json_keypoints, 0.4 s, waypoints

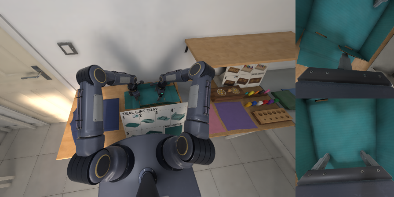R 557 -169 17, 0 21 -98, 100 2 0, 100. L 516 23 52, -15 -9 -99, -90 -41 17, 0. Base. Head -8 58. Camera 41 -10 809, 52 -7 -85, -14 -99 0
{"right": {"points": [557.0, -194.0, 133.9, 496.6, -170.0, 16.5, 616.7, -168.1, 16.6]}, "left": {"points": [533.3, 33.1, 170.6, 506.8, 18.4, 54.0, 524.7, 26.7, 50.6]}, "base": [0.0, 0.0, 0.000], "head": [-0.138, 1.011]}

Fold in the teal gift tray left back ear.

{"right": {"points": [556.7, -193.4, 128.7, 496.4, -169.1, 11.3, 616.5, -167.3, 11.4]}, "left": {"points": [534.7, 45.2, 170.4, 508.2, 30.6, 53.8, 526.1, 38.9, 50.4]}, "base": [0.1, 0.0, 0.000], "head": [-0.140, 1.011]}
